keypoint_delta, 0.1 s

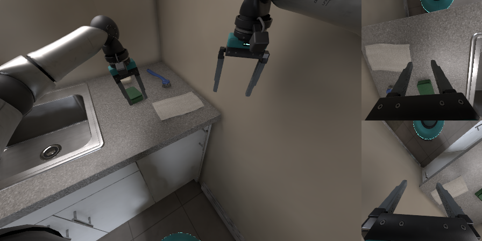R 147 239 348, 0 100 0, -97 0 24, 80. L -164 341 435, 17 99 -2, -86 14 -48, 49. Camera 1360, 0 73 69, 100 0 0

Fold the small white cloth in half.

R500500500 L545516515501497517470506497
